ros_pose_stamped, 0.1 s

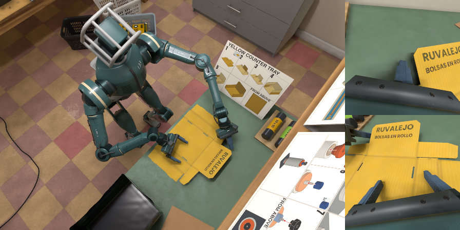R 545 -86 818, 73 28 -62, 35 -94 0, 110. L 737 119 824, 71 -34 -62, -43 -90 0, 0. Base. Camera 774 -349 2038, -31 30 -90, 75 67 -4
right_pose: {position: {x: 0.5451, y: -0.0856, z: 0.8177}, orientation: {x: -0.886, y: -0.161, z: -0.429, w: 0.078}}
right_gripper: {position: 0.1100}
left_pose: {position: {x: 0.7372, y: 0.1187, z: 0.8236}, orientation: {x: 0.879, y: -0.198, z: 0.424, w: 0.096}}
left_gripper: {position: 0.0000}
base: {forward: 0.0000, left: 0.0000, turn_left: 0.000}

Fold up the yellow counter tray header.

right_pose: {position: {x: 0.5435, y: -0.0871, z: 0.7922}, orientation: {x: -0.899, y: -0.162, z: -0.400, w: 0.073}}
left_pose: {position: {x: 0.7384, y: 0.1169, z: 0.8207}, orientation: {x: 0.880, y: -0.198, z: 0.422, w: 0.096}}
